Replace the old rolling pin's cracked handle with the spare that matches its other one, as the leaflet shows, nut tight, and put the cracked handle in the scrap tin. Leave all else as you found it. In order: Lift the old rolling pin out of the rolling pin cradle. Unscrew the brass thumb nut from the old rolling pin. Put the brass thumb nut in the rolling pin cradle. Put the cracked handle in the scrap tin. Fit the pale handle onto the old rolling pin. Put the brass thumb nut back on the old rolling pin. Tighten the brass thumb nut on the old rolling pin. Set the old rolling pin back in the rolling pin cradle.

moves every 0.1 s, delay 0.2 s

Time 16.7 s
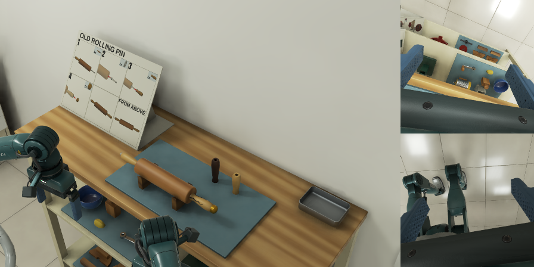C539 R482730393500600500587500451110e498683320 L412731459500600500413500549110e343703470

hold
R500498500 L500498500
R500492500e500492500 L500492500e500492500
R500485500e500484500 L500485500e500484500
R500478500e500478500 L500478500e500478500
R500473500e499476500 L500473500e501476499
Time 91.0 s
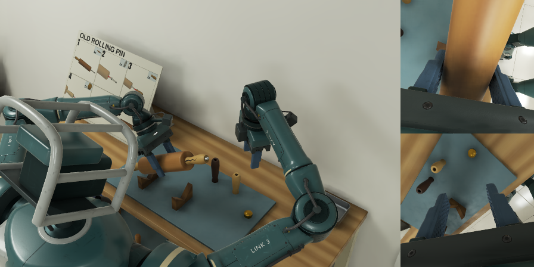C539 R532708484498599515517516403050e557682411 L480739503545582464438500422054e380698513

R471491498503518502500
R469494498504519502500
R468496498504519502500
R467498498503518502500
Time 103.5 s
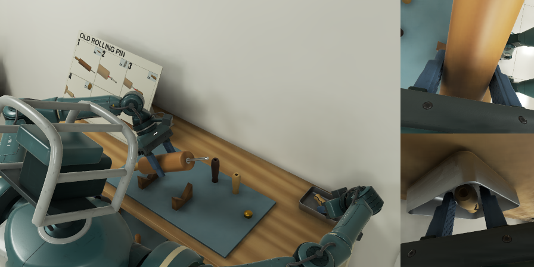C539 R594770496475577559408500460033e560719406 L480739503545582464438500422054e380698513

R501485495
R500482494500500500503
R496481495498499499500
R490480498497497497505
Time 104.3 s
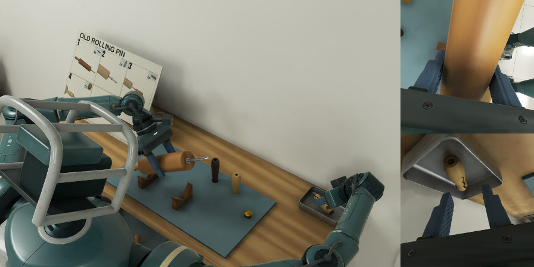C539 R589757494476581553410502456042e563711401 L480739503545582464438500422054e380698513

R461481508490492493500e498480513
R460481508490491492504
R459484509490491493500
R459486510490492493500
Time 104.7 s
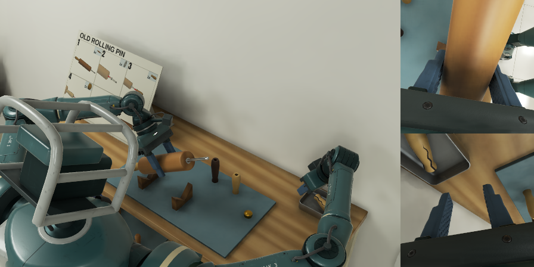C539 R573749497479590539416504446045e562704405 L479739503545582464438500422054e380699513

R458492511490492493500
R459496513490492493503
R460501515490492493500
R460503516491492493500
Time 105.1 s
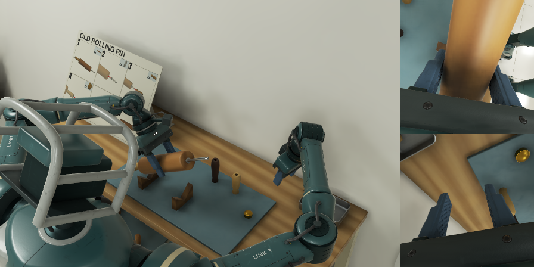C539 R556744502486596524424504435049e557699416 L480739503545582464438500422054e380699513

R460505517491492493500
R462505516492493494500
R465505514493494494500
R473505510494495495500
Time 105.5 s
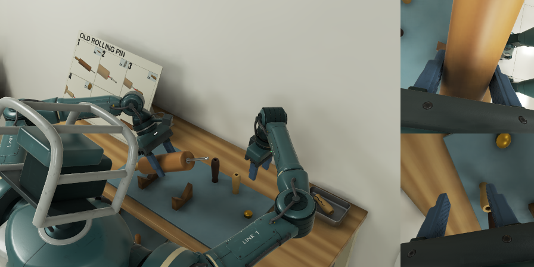C539 R539745509494599509432502427049e547696431 L480739503545582464438500422054e380699513

R482503507496496497500
R489503504498498498500
R495501502499499499500
hold
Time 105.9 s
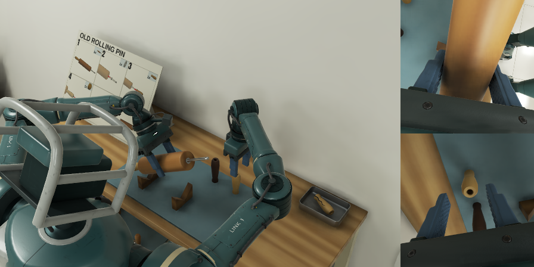C539 R529747513500600501437501422049e540696438 L479739503545582464438500422054e380699513

R500500500
hold
hold
hold
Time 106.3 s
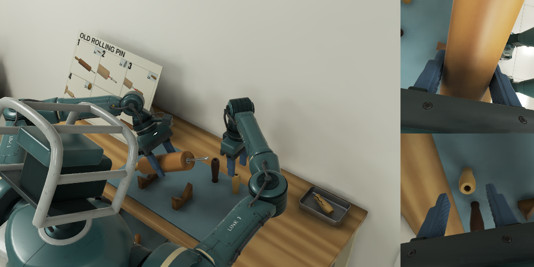C539 R528747513500600500438501422049e539696438 L480739503545582464438500422054e380699513

R500502500500500500497
R500504500500500500494
R500508500
R500512499500500500496
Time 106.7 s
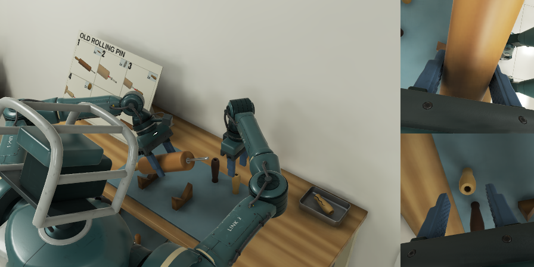C539 R528748513500600500438501422043e539696438 L479739503545582464438500422054e380699513

R500517499
R500519500
R500521501
R500521501
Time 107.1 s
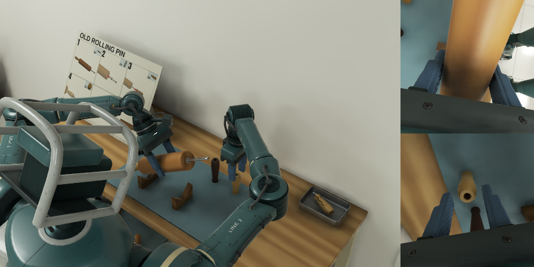C539 R528755513500600500438500422039e539700438 L480739503545582464438500422054e380699513

R500518500
R500515499
R500510500
R500506500
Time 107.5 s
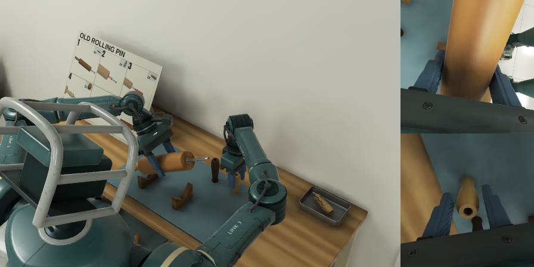C539 R528762513500600500438500422039e539704439 L479739503545582464438500422054e380699513

hold
hold
R500500500
hold
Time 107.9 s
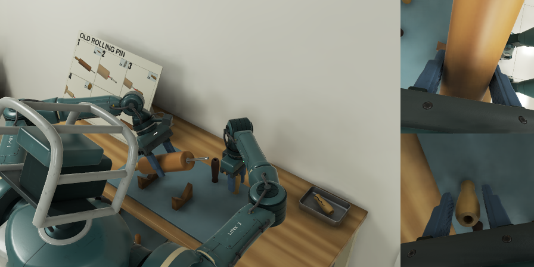C539 R528764513500600500438500422039e539704439 L479739503545582464438500422054e380699513

R500500500500500500461
hold
hold
hold
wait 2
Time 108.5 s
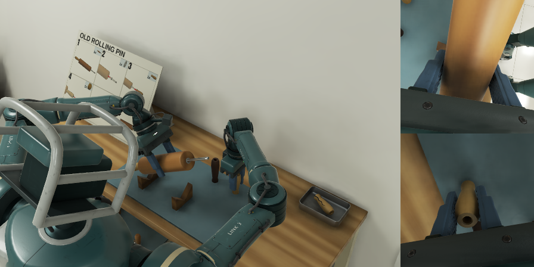C539 R528764513500600500438500422025e539704439 L480739503545582464438500422054e380699513

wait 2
R500497500
R500495499
R500491499
R501488499
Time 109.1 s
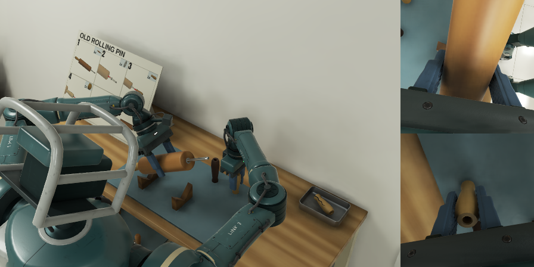C539 R528763513500600500438501422024e539704439 L480739503545582464438500422054e380699513

R501482498500500501500
R501478496501500502500
R503474492502500503500
R504471489503500504500
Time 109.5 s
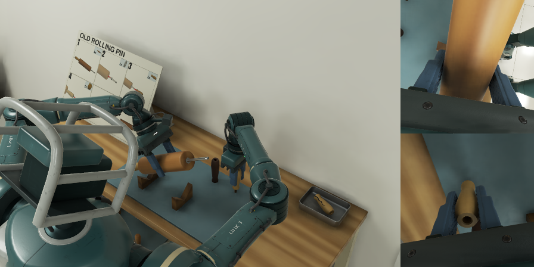C539 R529755512499600501438500422024e541701437 L479739503545582464438500422054e380699513

R506468485505500505500
R506467482505500507500
R507466479505500508500
R507466478506500508500
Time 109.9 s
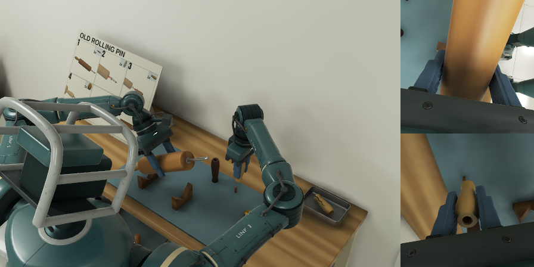C539 R531743506492599508438501422024e549696429 L479739503545582464438500422054e380699513

R508466479506500508500
R507467480506500508500
R504467480506500509500e514493472
R501469479507500510500e514495470
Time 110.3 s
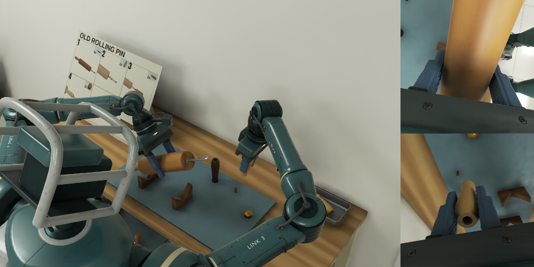C539 R534727496479596518437501422024e557693416 L479739503545582464438500422054e380699513

R497470479509500511500
R493473479509500512500
R489473479510500513500
R487473478510500513500
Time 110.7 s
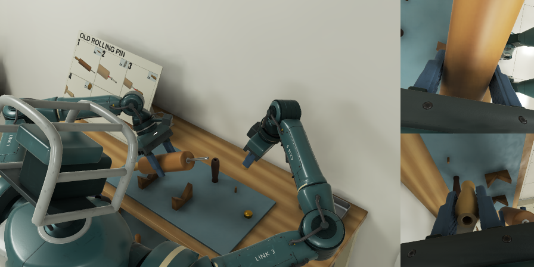C539 R533716489466590528437500422024e562693403 L480739503545582464437500422054e380698513

R486473477511500514500
R485474477511499515500
R486475478511499514500
R487476479510500513500
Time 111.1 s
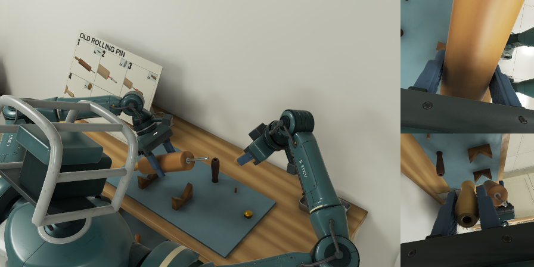C539 R527705479449576541437500422024e566696390 L479739503545582464437500422054e380698513

R489479481509500511500
R490482484507500509500
R493488490505499507500
R495492494503500505500
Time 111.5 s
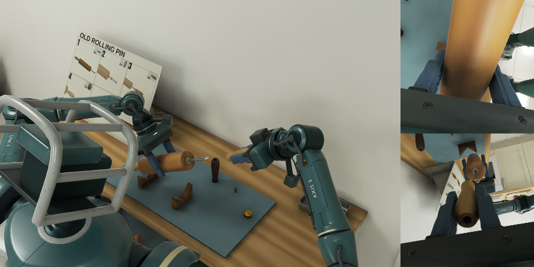C539 R523696471438561550437500422024e567699379 L480739503545582464438500422054e380698513

hold
R499498499
hold
hold
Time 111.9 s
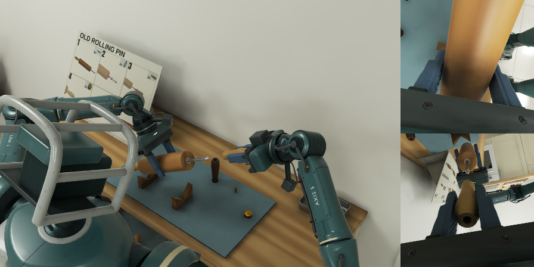C539 R521694470436557552437500422024e567699376 L479739503545582464438500422054e380698513

R500500500503497498500
R499501500506495496500
R499502501509492493500
R498502501511490491500
R498502501512489490500
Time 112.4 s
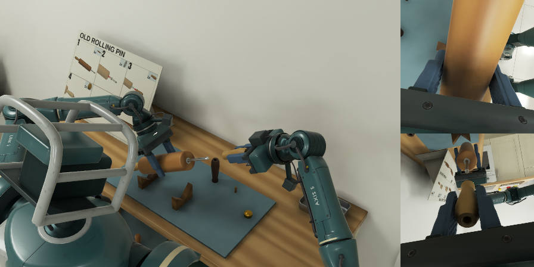C539 R521695470436556552443509419024e567700377 L480739503545582464438500422054e380698513

R498502501512489490500
R498502501513489490500e500500499
R497502501513489490500
R497501501512489490500
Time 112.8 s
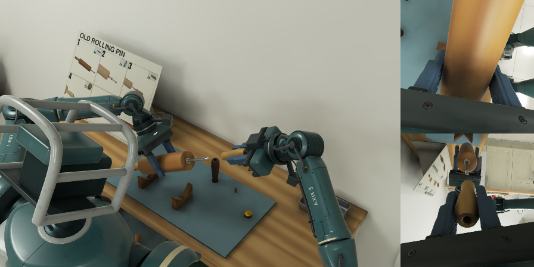C539 R520696471435556551460532414024e567701377 L480739503545582464438500422054e380698513

R497502501512489490500
R498501502513489490500
R498501502513489490500
R498501502512489490500
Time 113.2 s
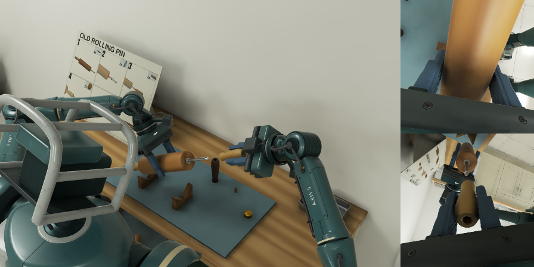C539 R519696471435556552482554418024e567702378 L480739503545582464437500422054e380698513

R498502502513489490500
R498502501513489489500
R498502501512489490500
R498501501512489490500
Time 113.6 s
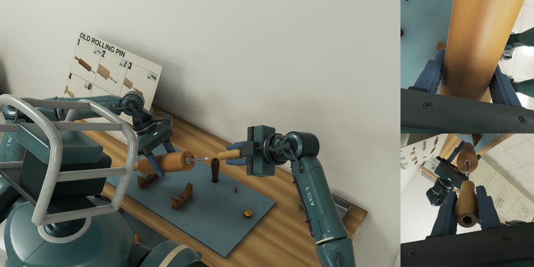C539 R519697472436556552501568427024e567703380 L480739503545582464438500422054e380698513

R498501502513489490500
R498502501513489490500
R497502501513489490500
R497502501512489490500
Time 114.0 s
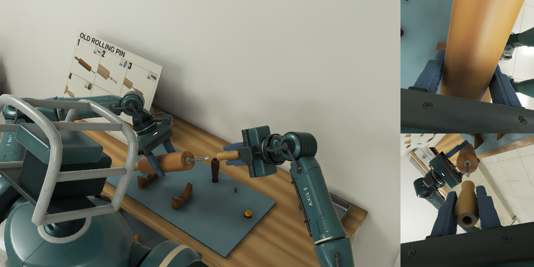C539 R518698473435556551523579442024e567705381 L479739503545582464438500422054e380698513

R497502502512489490500e500499503
R498501502510491492500
R499500501507494494500
R500500500
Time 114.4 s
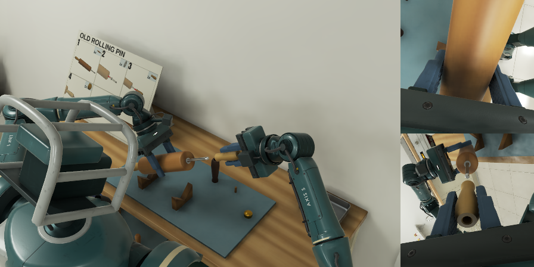C539 R517699473435556551541582461024e567705382 L479739503545582464438500422054e380698513

R500500500501499499500
hold
hold
R499501500
R498502501
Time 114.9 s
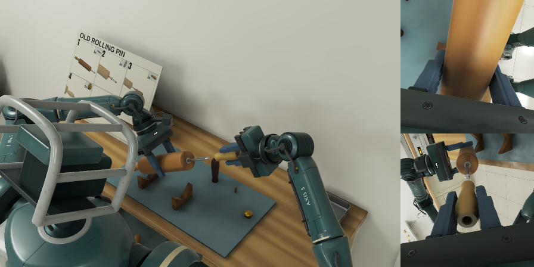C539 R517699474435557551544582465024e567705382 L480739503545582464438500422054e380698513

R495504502
R493505503501501500500
R493505505
R494505505
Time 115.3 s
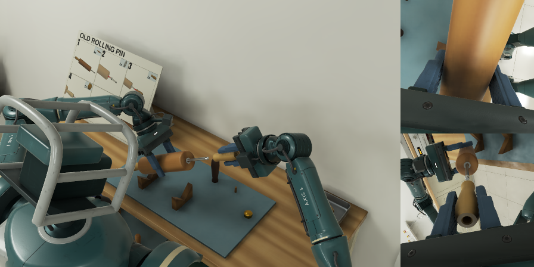C539 R515700474436556552544583465024e567706383 L480739503545582464438500422054e380698513

R495505505
R495504503
R496503502
R497502502
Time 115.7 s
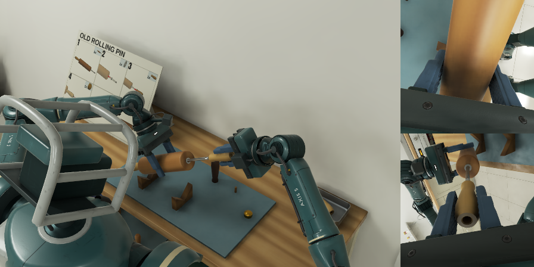C539 R513702477436556552544583465024e567707384 L480739503545582464438500422054e380698513

R497502502
R497502502
R497502502
R497502502
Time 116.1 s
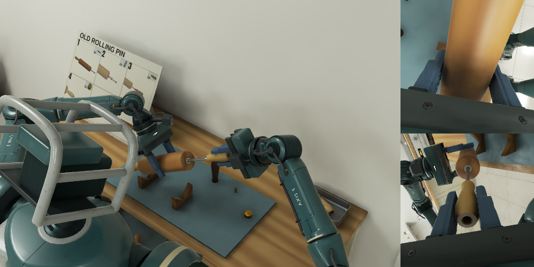C539 R511703477436556552544583465024e566707385 L480739503545582464438500422054e380698513

R497502502
R497502502
R498502501
R498501500
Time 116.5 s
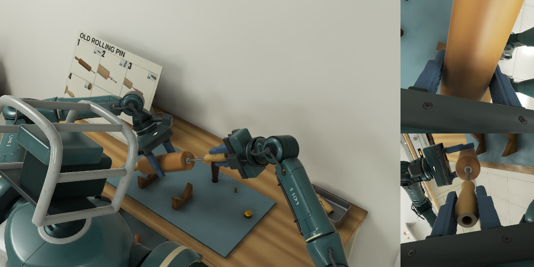C539 R510704479436556552544583465024e566707386 L479739503545582464437500422054e380698513

hold
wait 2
R499501501
R497502502
R495505503500500501500
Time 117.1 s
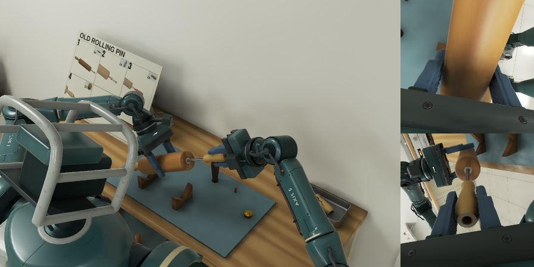C539 R510705479436556552544583465024e566707387 L479739503545582464437500422054e380698513

R493507504
R492508505
R491508506
R491507506
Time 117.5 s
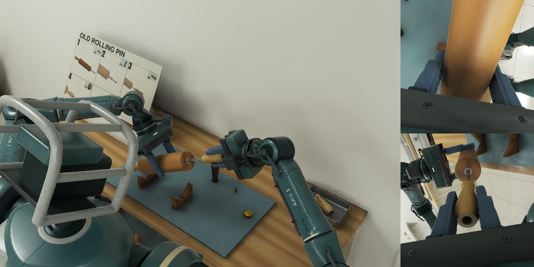C539 R507707480436556553543583465024e566709388 L479739503545582464437500422054e380698513

R491508506
R491508507
R491508506
R492508506
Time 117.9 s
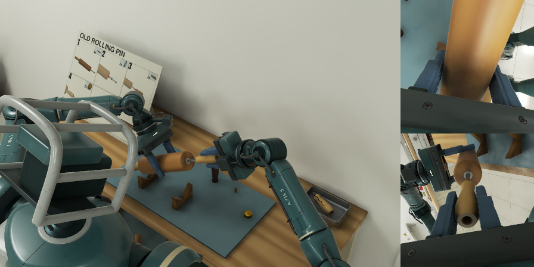C539 R504710483436556553543583465024e566710392 L479739503544582464437500422054e380698513

R492508506
R493507506
R493505505
R494504504
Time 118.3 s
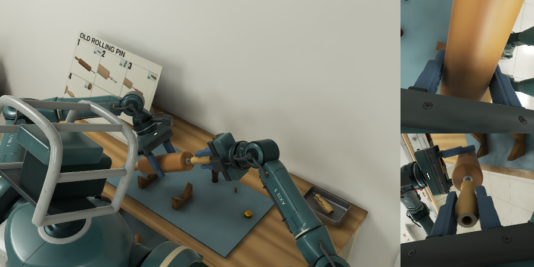C539 R500713486436556553543583465024e565711395 L479739503544582464437500422054e380698513

R496503503
R496503503
R496503503
R497502502
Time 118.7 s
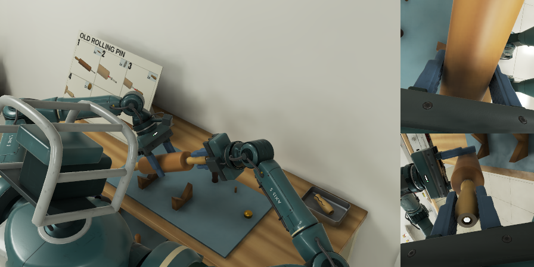C539 R498715488436556552543583465024e564712397 L479739503545582464437500422054e380698513

hold
R499500500
hold
hold
hold
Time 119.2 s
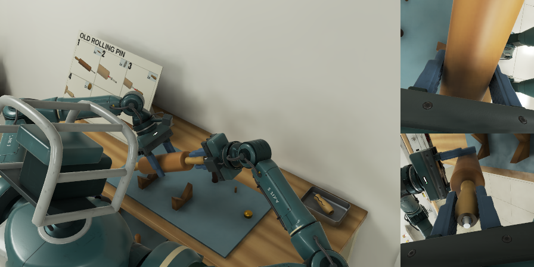C539 R497716489436556552543583465024e564712398 L479739503545582464437500422054e380698513

hold
R499501500
R498501501
R497502501
R496502501
R496502501
R497502501
R497502501
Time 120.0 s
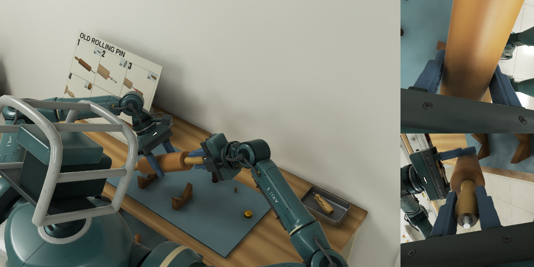C539 R497716489436556552543583465024e564712398 L479740504545582464437500422054e380699513

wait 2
R499501499
R500500498500500500515
R500499498
hold
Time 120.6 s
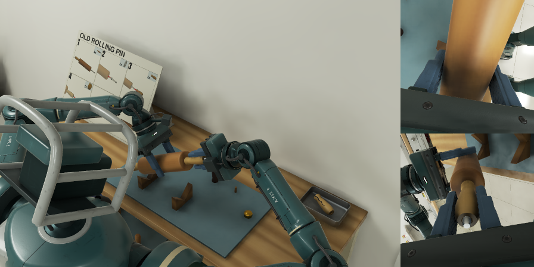C539 R497716489435556552543583465028e564712398 L479739504545582464437500422054e380699513

hold
hold
R502499499
R504497497
R508494494
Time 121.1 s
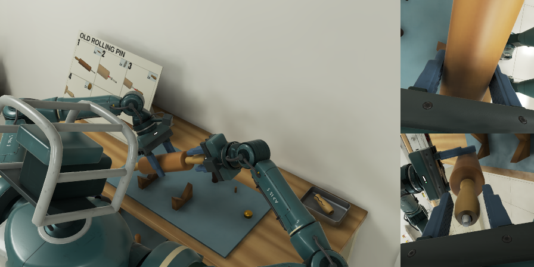C539 R497716488436556552543583465039e564712397 L480739503545582464438500422054e380698513

R510491492
R513488490
R515487489500499499500e503492488
R516486488e503491487
